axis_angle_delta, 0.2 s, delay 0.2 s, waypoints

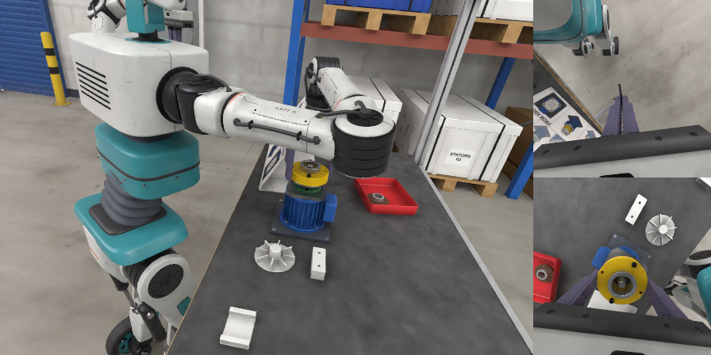R 316 -329 153, 0 0 -100, -83 55 0, 99. L 300 269 330, 0 0 -100, -14 99 0, 4. Base. Camera -300 -739 526, 65 59 -48, 70 -71 8

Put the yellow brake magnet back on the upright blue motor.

right position: -0.1 0.1 -0.6; rotation: 0.42 0.82 0.40 0.5; gripper: 8.9
left position: -0.1 0.1 0.0; rotation: -0.74 -0.67 0.07 0.1; gripper: 0.0
base: 0.0 0.0 0.0
